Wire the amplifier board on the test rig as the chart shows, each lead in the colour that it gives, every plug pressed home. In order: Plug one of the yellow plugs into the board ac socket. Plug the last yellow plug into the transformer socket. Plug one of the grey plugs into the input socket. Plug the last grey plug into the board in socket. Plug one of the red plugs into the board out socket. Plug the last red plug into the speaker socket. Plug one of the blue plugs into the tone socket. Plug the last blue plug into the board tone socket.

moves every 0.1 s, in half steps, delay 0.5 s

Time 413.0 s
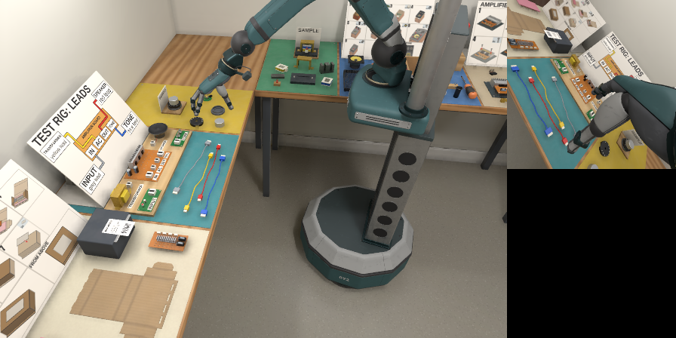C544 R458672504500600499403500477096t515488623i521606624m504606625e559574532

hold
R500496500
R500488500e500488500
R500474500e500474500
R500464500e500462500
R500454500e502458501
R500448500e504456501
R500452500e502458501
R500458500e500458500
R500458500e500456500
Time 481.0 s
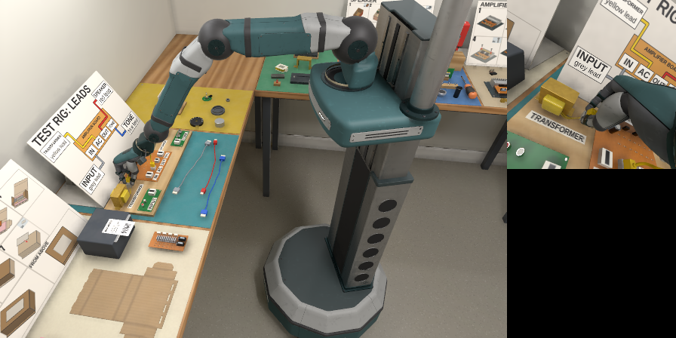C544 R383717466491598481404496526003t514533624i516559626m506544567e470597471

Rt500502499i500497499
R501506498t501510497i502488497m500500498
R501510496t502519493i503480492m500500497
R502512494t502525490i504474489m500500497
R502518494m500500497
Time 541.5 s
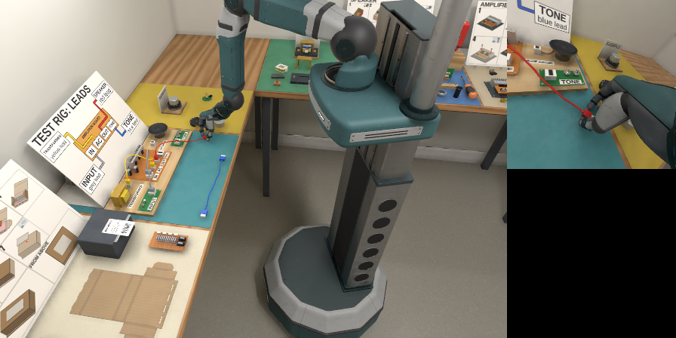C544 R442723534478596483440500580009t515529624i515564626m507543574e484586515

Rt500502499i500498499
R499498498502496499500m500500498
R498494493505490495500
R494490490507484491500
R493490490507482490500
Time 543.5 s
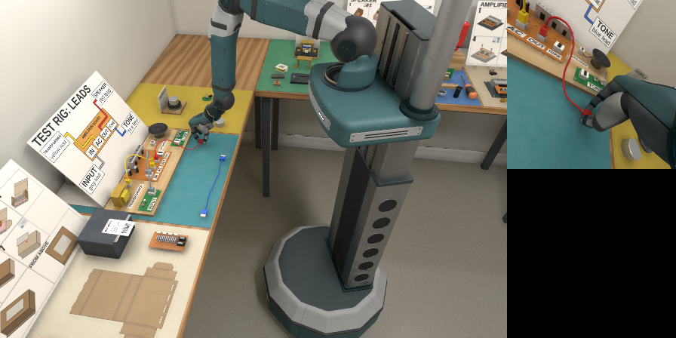C544 R439723526500600499412501547004t515532624i516559626m507544572e481583508

R501502498510484494500
R501502498511484497500
R501502498511484497500
R501502498511484497500
R500502500511484497500
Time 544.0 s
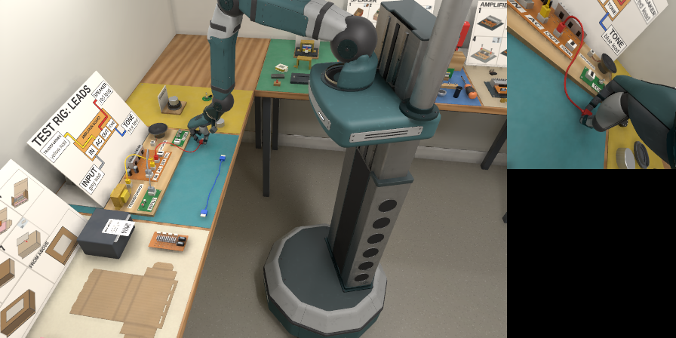C544 R439723526503600509406500533004t515532624i516558626m507544572e480584508

R500502500511484497500
R500502500513484499500
R500502500513484499500
R500502500513486499500
R500502500513486499500
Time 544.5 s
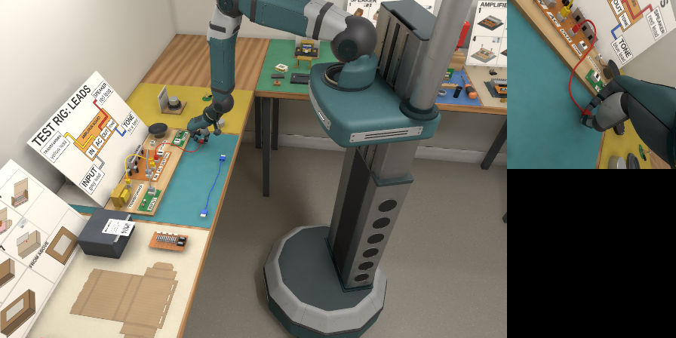C544 R439723526504598520402500519004t515532624i516558626m507544572e480584507

R501502498513486499500
R502502499513486499500
R502502499515486500500
R502504499516482500500
R502504499522478502500
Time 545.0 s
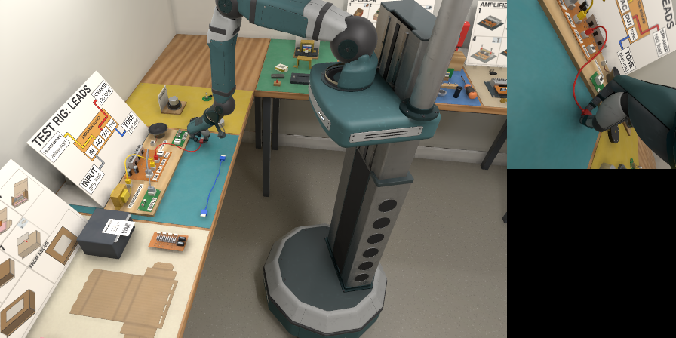C544 R439723526501595532400500504004t515532624i516558626m507544572e479585506

R502504499528476504500
R502506499529476506500
R502506499531476507500
R502506499531478509500
R502506499532480511500t501503499i500498499
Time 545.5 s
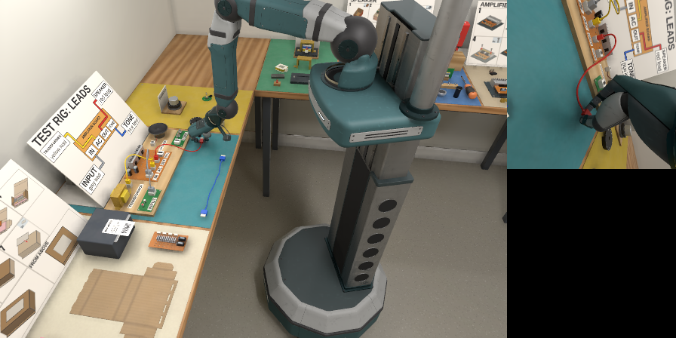C544 R439723527495589545401500489004t515532624i516558626m507544572e479587505

R504506501532482511500
R504506501532484513500t501502500
R502506501534486514500
R502506501528490512500
hold
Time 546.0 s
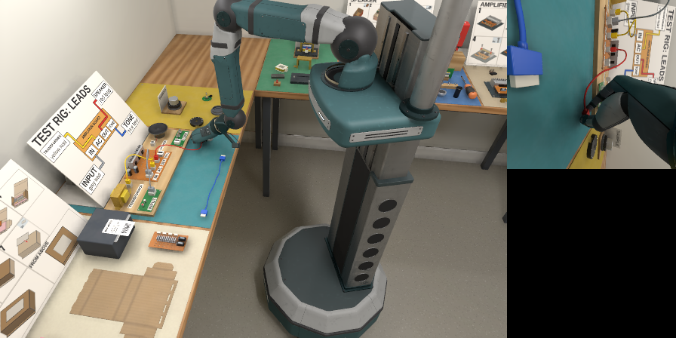C544 R439724527478573565405500469003t515533624i516558626m507544572e477593504

hold
R500500500500500500500
hold
hold
hold
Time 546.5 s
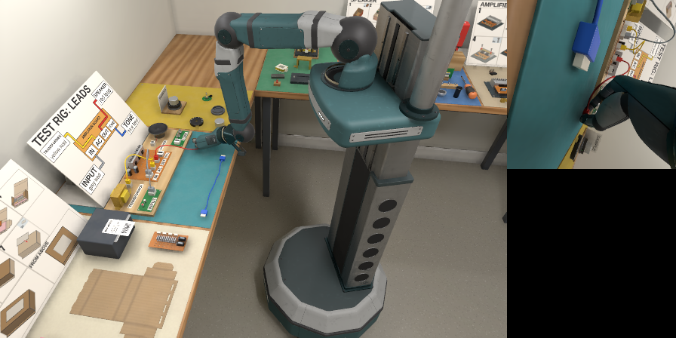C544 R439724527463551578410500457001t516534624i516557625m507544572e477605503

hold
Rt500504499i500496499m500500499
Ri501495499m500500497
R500496500
R498488499m500500497
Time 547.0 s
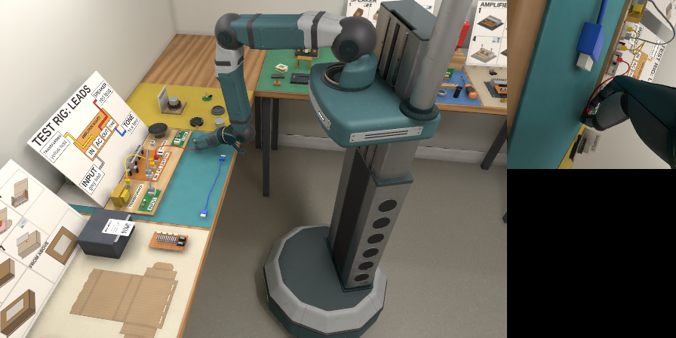C544 R439724527463550578410500457002t516534624i516558625m507544572e477606503

R495470496493502502500
R490454493487504503500
R473448484477506502500
R457450475468508502500
R451458474466508503500
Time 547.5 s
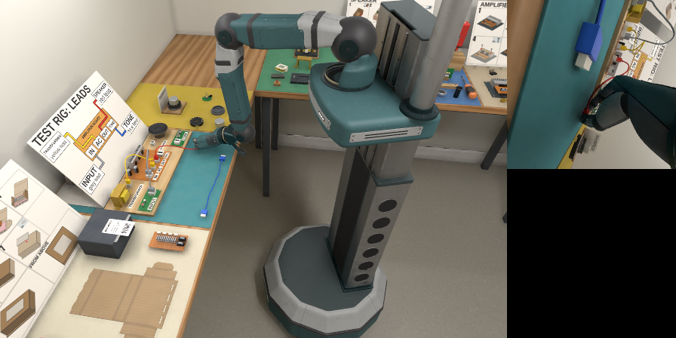C544 R439724527463550578410500457003t516533625i516558626m507544569e477606503

R451464476466510503500
R450470480466512503500
R444476484466512501500
R441482490468514502500
R440486493466516501500
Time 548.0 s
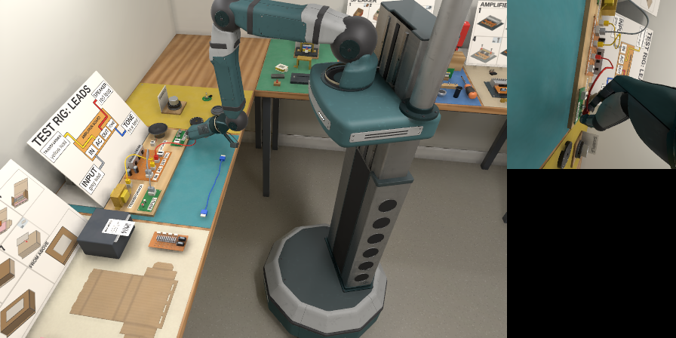C544 R432712523465564569408491462003t516533625i516558626m507544568e476592501

R441488496466516501500
R440490498469516500500t501506498i501494498m500500499
R440494500469518500500t501507498i501493498m500500498
R442498500471518500500t501508498i501492498
R441502502471520500500t501509497i501492497m500500497
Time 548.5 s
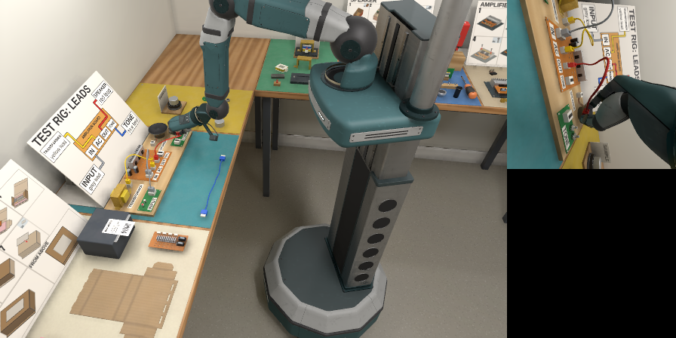C544 R418707519471581550405480478003t516533625i516558626m507544568e476582497

R443508505471520500500t501511497i501491497
R451516505477516500500i501490496m500501498
R463526504485510500500m500501498
R478522504i502489496
R489516503498502501500
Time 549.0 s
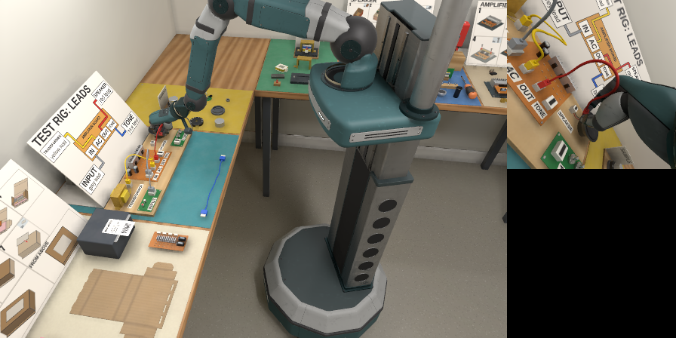C544 R403706518478593529403477501002t516533624i516558626m507544566e476581495

hold
R499502502
hold
hold
R504506499502500509500
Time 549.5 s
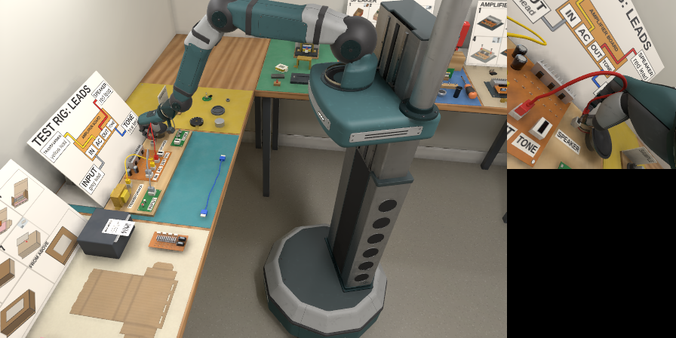C544 R392711519481597517404478515003t516533624i516557625m507545563e474590495

R506512500504500514500
R506514500503500511500
R504512501
R506508500
R509504498499500498500
R502502499497500489500
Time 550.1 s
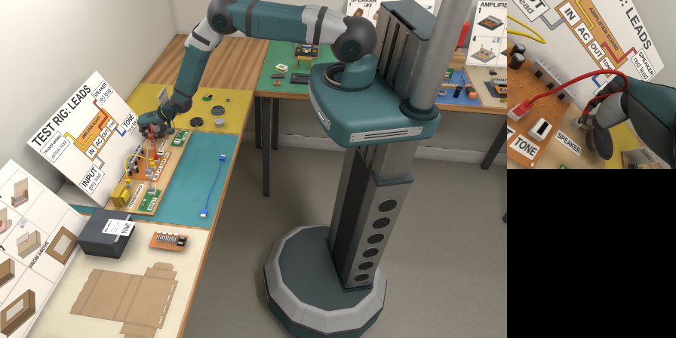C544 R392712519479596518404476516003t516533624i516557625m507545563e474592495

R494502500493500479500
R493504502494500477500
R495504503495500482500
R498502506497500489500
R500502508498500493500
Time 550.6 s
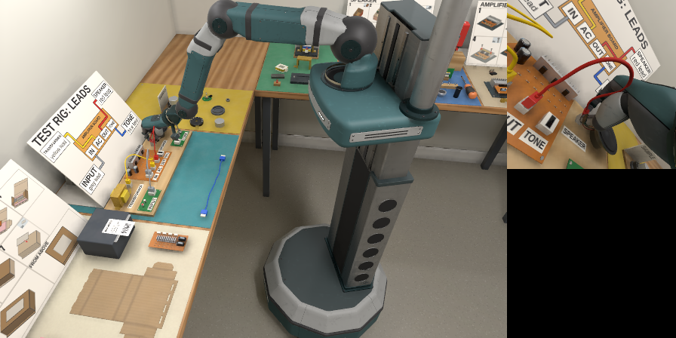C544 R394715519474595519405471516003t515533624i516557625m507545563e474594496

R501502511500502494500
R501502511497502495500
R501502511499502496500
R503504513499502496500
hold
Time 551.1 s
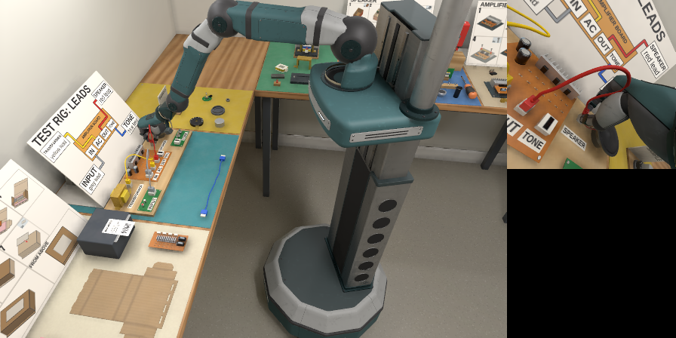C544 R393715519489598515402487516002t516533624i516557625m507545563e474593496

R501506504501500498500
R498504499
hold
R500504500500500500500
hold
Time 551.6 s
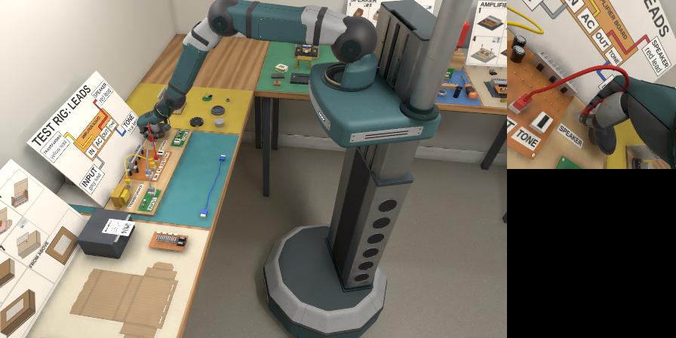C544 R393715521494599513402492518002t517534624i516557625m507545563e474593496

hold
R500504500t500507498i501493498m500500502
R501504498t500502499i500500499m499500504
Rt499498500i499505500m500497508
R500502500501500498500t499497500i499505500m500499509
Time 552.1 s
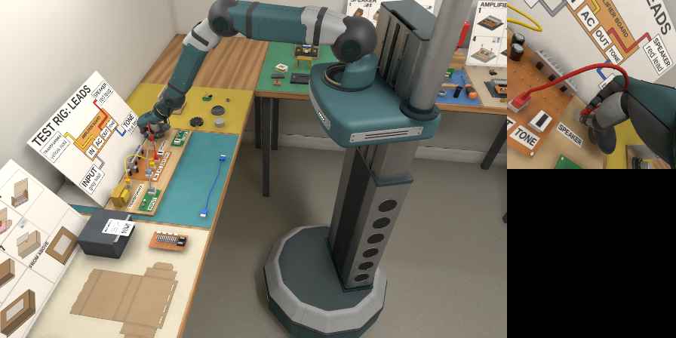C544 R393715521495599513402492518002t516533624i516557625m507545563e474594497

R498496499498500491500i499505500m500500506
R498490499496498486500i500502500m499501503
R498490499497498489500m499500502
Rt500506500i500496500m500500501
R498500501t500505500i500496500
